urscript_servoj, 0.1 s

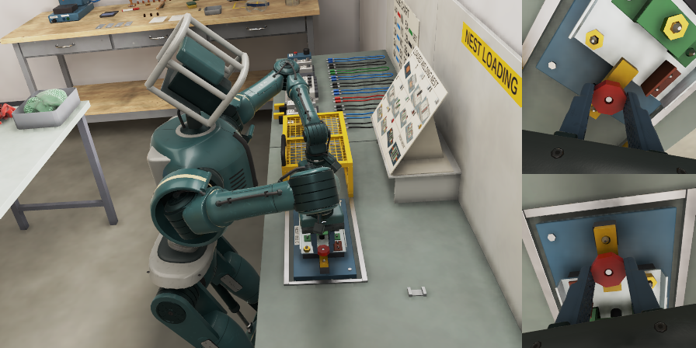R joints 112 17 -122 120 -82 58 -5, 333 -43 74, 0 1 -100, -98 -17 0, 33. L joints 105 60 -118 135 85 -74 12, 317 218 75, 0 0 -100, -88 -47 0, 33. Torso joints 378. Base. Camera 381 -1114 986, -15 84 -52, 99 11 -11
servoj([1.9565, 0.2973, -2.1284, 2.0910, -1.4366, 1.0098, -0.0945]) # right
rq_move(180) # right
servoj([1.8326, 1.0478, -2.0667, 2.3509, 1.4765, -1.2887, 0.2069]) # left
rq_move(179) # left
set_torso([0.378])
set_base([0.000, 0.000, 0.0000])

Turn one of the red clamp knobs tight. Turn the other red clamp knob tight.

servoj([1.9629, 0.2945, -2.1346, 2.0900, -1.4234, 1.0115, 0.0940]) # right
rq_move(255) # right
servoj([1.8316, 1.0529, -2.0654, 2.3553, 1.4750, -1.2917, 0.0053]) # left
rq_move(255) # left
set_base([0.000, 0.000, -0.0001])
